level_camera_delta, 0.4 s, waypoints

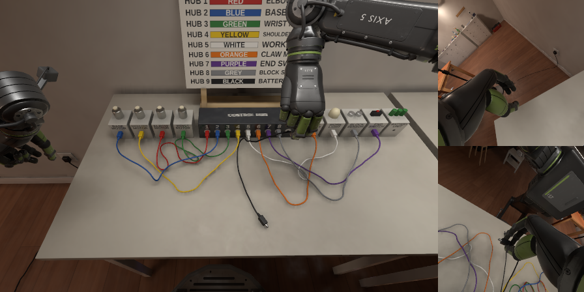R 175 334 306, 4 100 -1, -6 -1 -100, 5, tips 14 35 124, 25 56 125, 3 54 125, -10 43 56, -22 41 51. L -426 406 286, 0 100 4, 100 0 0, 23, tips 15 -28 124, 24 -66 125, 6 -66 125, -10 -40 66, -21 -39 60. Base. Head 0 52. Camera 551, 0 79 62, 100 0 0

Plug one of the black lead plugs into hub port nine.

R499460504503458482495t504528488i496486494m501487493r500500500l501499501 L500501500500500500501t500500500i500500500r500500500l500500500 B500500500
